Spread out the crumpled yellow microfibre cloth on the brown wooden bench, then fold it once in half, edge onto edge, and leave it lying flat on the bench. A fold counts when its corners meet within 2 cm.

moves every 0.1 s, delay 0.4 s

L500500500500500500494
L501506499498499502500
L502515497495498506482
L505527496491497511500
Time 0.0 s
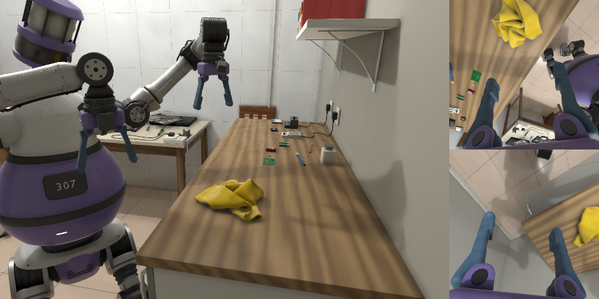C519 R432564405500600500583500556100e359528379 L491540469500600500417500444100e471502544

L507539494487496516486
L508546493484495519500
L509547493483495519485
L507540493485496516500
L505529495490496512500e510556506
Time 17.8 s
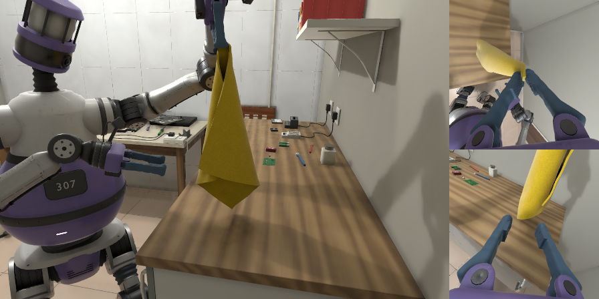C519 R462568418593528523524500403045e346589374 L497498419514581443511441420003e489516501

hold
hold
hold
hold
hold
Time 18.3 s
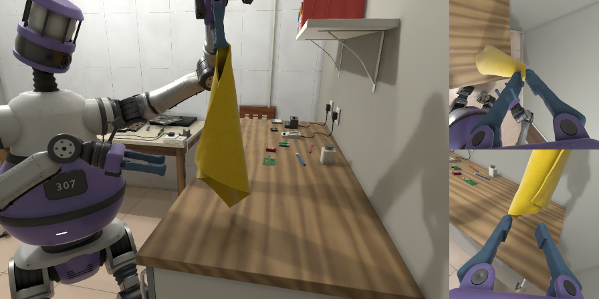C519 R462568418593528523524500403045e346589374 L497498419514581443511441420003e489516501

hold
hold
hold
hold
hold
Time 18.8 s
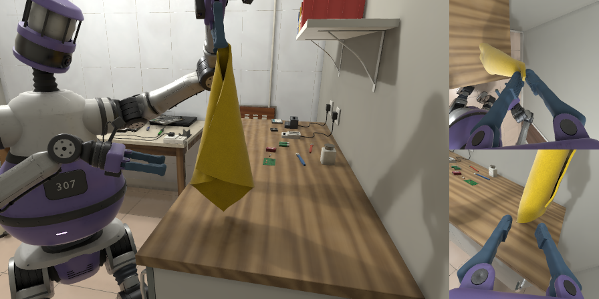C519 R462568418593528523524500403045e346589374 L497498419514581443511441420003e489516501

hold
hold
hold
hold
hold
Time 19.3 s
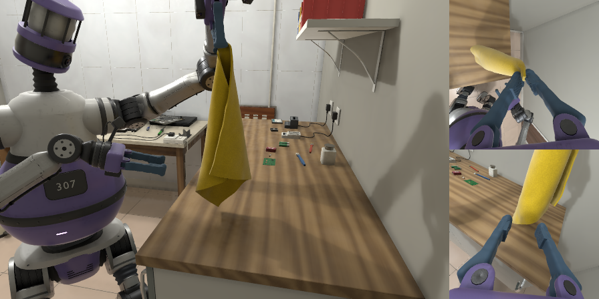C519 R462568418593528523524500403045e346589374 L497498419514581443511441420003e489516501

hold
hold
hold
hold
hold
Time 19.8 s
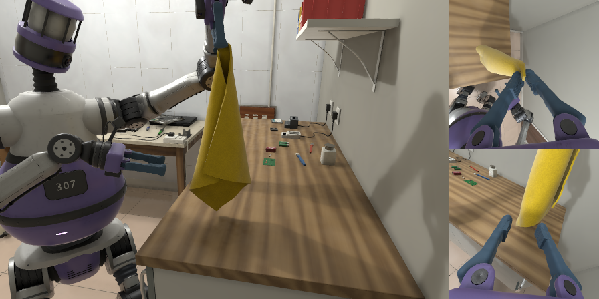C519 R462568418593528523524500403045e346589374 L497498419514581443511441420003e489516501

hold
hold
hold
hold
hold
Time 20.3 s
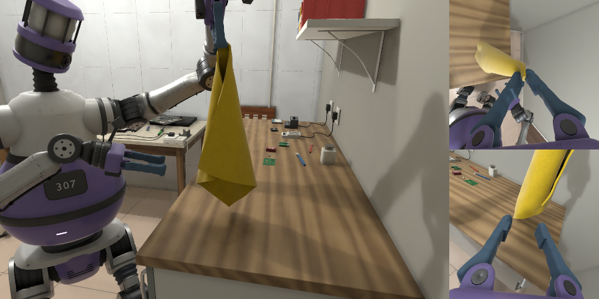C519 R462568418593528523524500403045e346589374 L497498419514581443511441420003e489516501

hold
hold
hold
hold
hold
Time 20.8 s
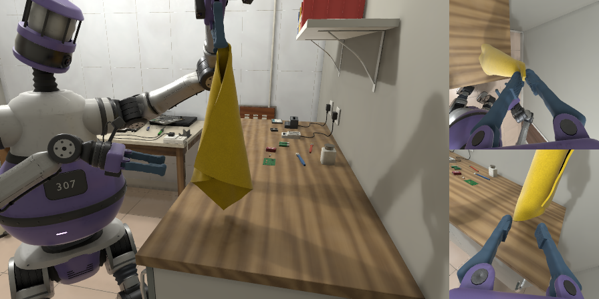C519 R462568418593528523524500403045e346589374 L497498419514581443511441420003e489516501

hold
hold
hold
hold
hold
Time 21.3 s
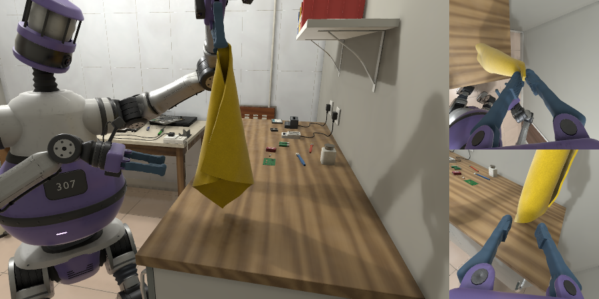C519 R462568418593528523524500403045e346589374 L497498419514581443511441420003e489516501

hold
hold
hold
hold
hold
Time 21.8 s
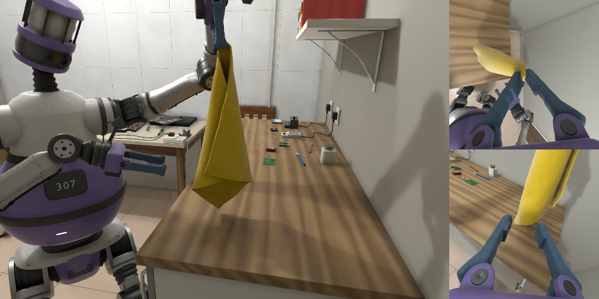C519 R462568418593528523524500403045e346589374 L497498419514581443511441420003e489516501

hold
hold
hold
hold
hold
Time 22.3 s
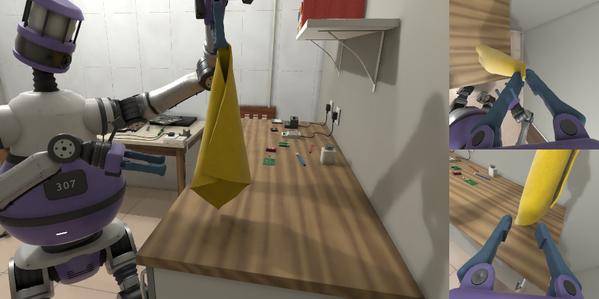C519 R462568418593528523524500403045e346589374 L497498419514581443511441420003e489516501

hold
hold
hold
hold
hold
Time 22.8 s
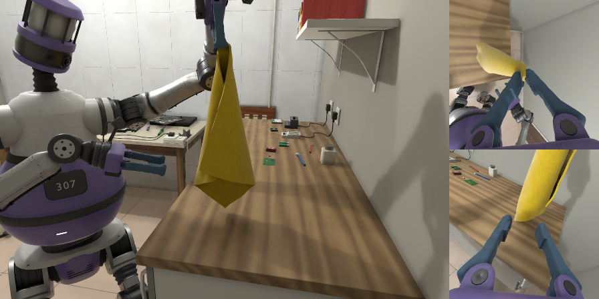C519 R462568418593528523524500403045e346589374 L497498419514581443511441420003e489516501

hold
hold
hold
hold
hold
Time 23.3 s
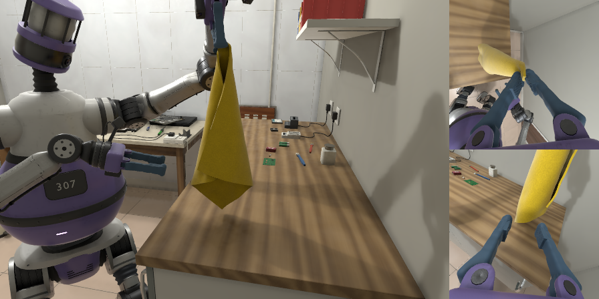C519 R462568418593528523524500403045e346589374 L497498419514581443511441420003e489516501

hold
hold
hold
hold
R507497493500504496500
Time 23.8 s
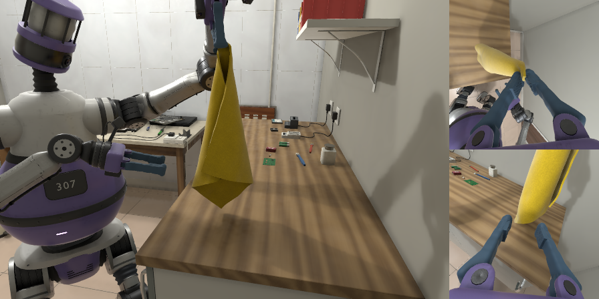C519 R462568418593528523524500403045e346589374 L497498419514581443511441420003e489516501

R516494485501509492500
R524492477502512489500
R527491472502514487500
R523492476501513488500
R517494482501510491500
R509496490501506494500
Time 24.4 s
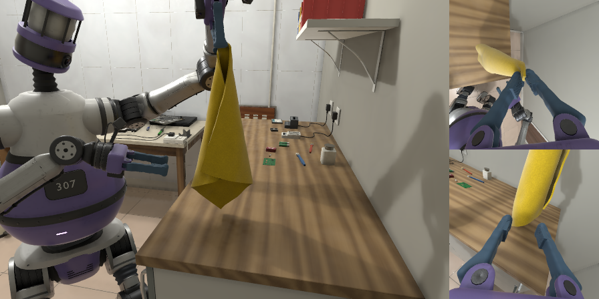C519 R466566413597520515516499401045e348594378 L497498419514581443511441420003e489516501

hold
hold
hold
hold
R507499498
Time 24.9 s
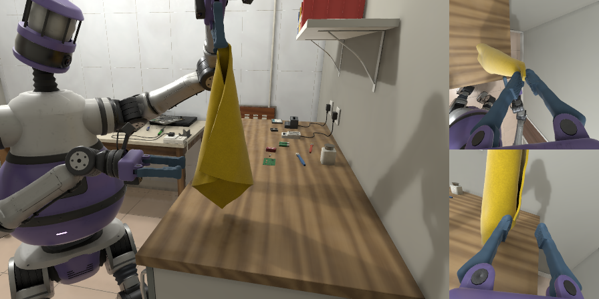C519 R476563403600504498498500400045e352600387 L498498419514581443511441420003e489516501

R515498496
R518498497
R517499498
R512499503e509492502
R508499507
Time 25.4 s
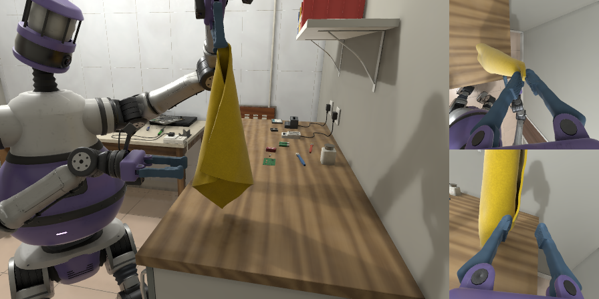C519 R479563402600503498498500400045e355598387 L497498419514581443511441420003e489516501

R510500506
R513500503
R515501500
R516501500
R516501499
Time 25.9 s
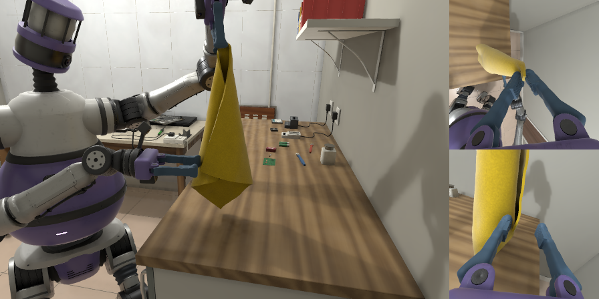C519 R486562404600503498498500400045e360595390 L497498419514581443511441420003e489516501

R514500499
hold
R502500500
hold
hold
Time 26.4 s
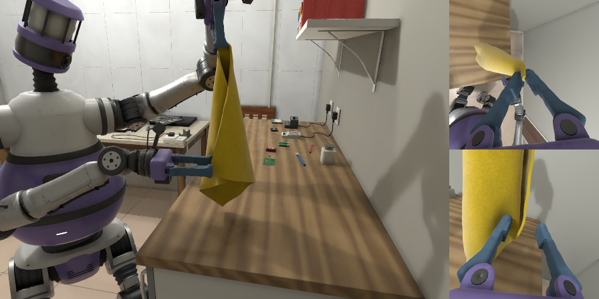C519 R494563404600503498498500400045e366590393 L498498419514581443511441420003e489516501

hold
hold
hold
hold
hold
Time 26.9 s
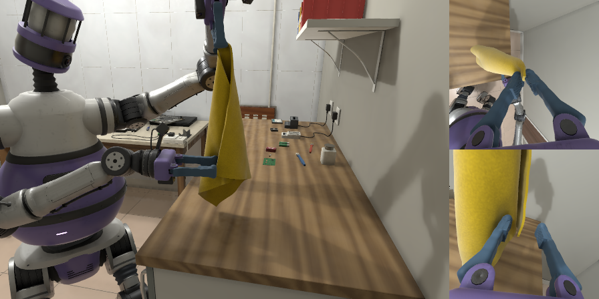C519 R495563404600503498498500400045e366590393 L498498419514581443511441420003e489516501

hold
hold
hold
hold
hold
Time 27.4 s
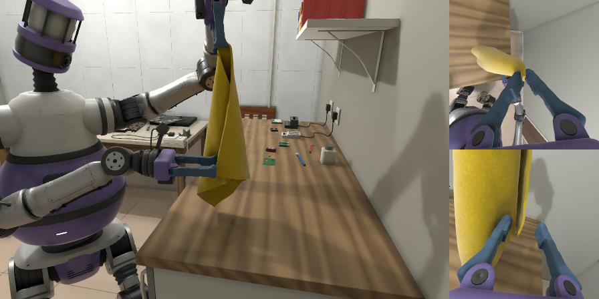C519 R495563404600503498498500400045e366590393 L497498419514581443511441420003e489516501

hold
hold
R500500500500500500493
R502500499
R505500498500500500486
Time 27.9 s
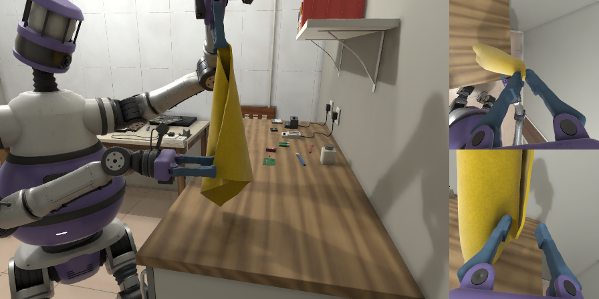C519 R495563404600503498498500400045e366590393 L497498419514581443511441420003e489516501

R506500498
R506500498
hold
hold
R500500500
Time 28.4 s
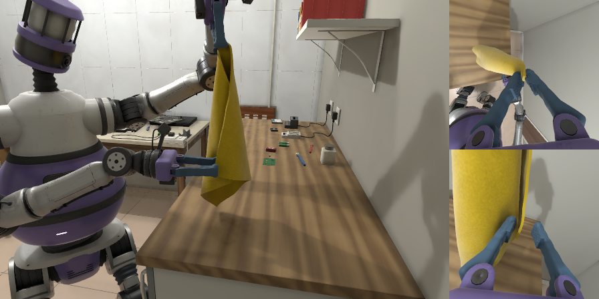C519 R497563403600503498498500400031e367589393 L498498419514581443511441420003e489516501

R500500499500500500495
R501500500
hold
hold
R500500500500500500495
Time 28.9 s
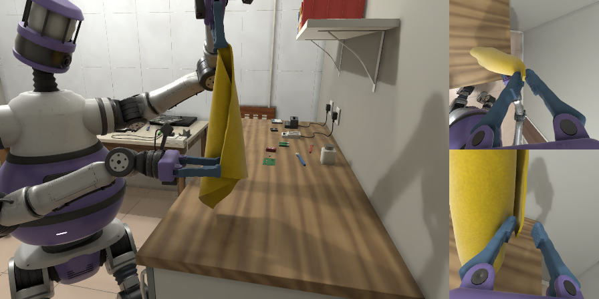C519 R498563402600503498498500400031e368588393 L497498419514581443511441420003e489516501

hold
R500500500500500500490
hold
R500500501500500500489
hold
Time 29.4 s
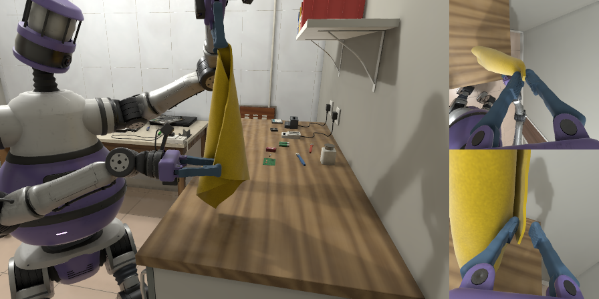C519 R498563403600503498498500400021e368588393 L497498419514581443511441420003e489516501

R500500501
R500500501
hold
hold
hold
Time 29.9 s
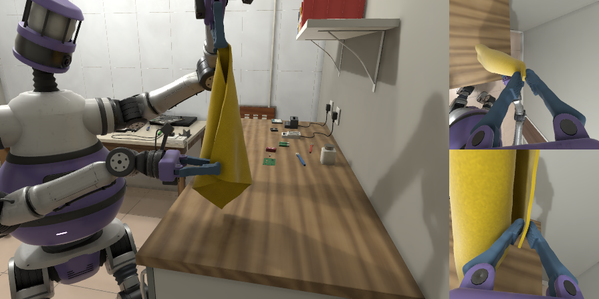C519 R498563403600503498498500400003e368588394 L497498419514581443511441420003e489516501

hold
hold
hold
hold
hold
